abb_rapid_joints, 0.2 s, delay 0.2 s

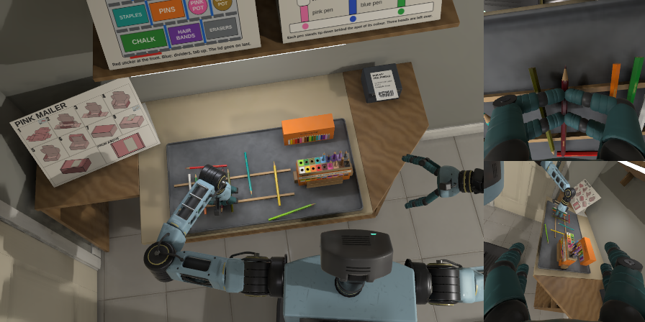R joints 10 61 21 129 -54 80 -156, 356 -180 318, 15 88 -45, 87 10 49, 112, tips 19 -66 131, 19 66 131, -19 66 131, -19 -66 131. L joints 13 81 -28 112 -103 80 120, 387 396 7, 0 0 -100, -6 100 0, 0, tips 19 8 108, 19 -7 108, -19 -8 108, -19 7 108. Torso joints 605. Base. Camera -169 115 1729, 38 12 -92, 6 -99 -10
T_ROB_R: MoveAbsJ [9.6,61.5,21.2,129.4,-54.2,80.1,-156.2], vmax, fine, tool0;
T_ROB_R: g_MoveTo 111.7;
T_ROB_R: Set_thumb [18.6,-65.8,130.7];
T_ROB_R: Set_index [18.6,66.2,130.6];
T_ROB_R: Set_middle [-18.6,66.1,131.0];
T_ROB_R: Set_ring [-18.6,-65.9,131.2];
T_ROB_L: MoveAbsJ [13.2,81.5,-27.6,112.3,-103.1,80.1,119.7], vmax, fine, tool0;
T_ROB_L: g_MoveTo 0.0;
T_ROB_L: Set_thumb [18.6,7.7,107.7];
T_ROB_L: Set_index [18.6,-7.1,107.7];
T_ROB_L: Set_middle [-18.6,-7.6,107.6];
T_ROB_L: Set_ring [-18.6,7.3,107.7];
Set_torso [604.9];
Set_base [0.0,0.0,0.0];

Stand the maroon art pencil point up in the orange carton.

T_ROB_R: Set_index [18.6,66.1,130.7];
T_ROB_R: Set_middle [-18.6,66.4,130.8];
T_ROB_R: Set_ring [-18.6,-66.3,130.6];
T_ROB_L: MoveAbsJ [13.6,81.8,-27.2,112.5,-102.5,80.8,120.1], vmax, fine, tool0;
T_ROB_L: Set_thumb [18.6,4.3,105.7];
T_ROB_L: Set_index [18.6,-1.6,104.6];
T_ROB_L: Set_middle [-18.6,-3.0,104.9];
T_ROB_L: Set_ring [-18.6,2.6,105.5];
Set_base [0.0,-0.1,0.0];
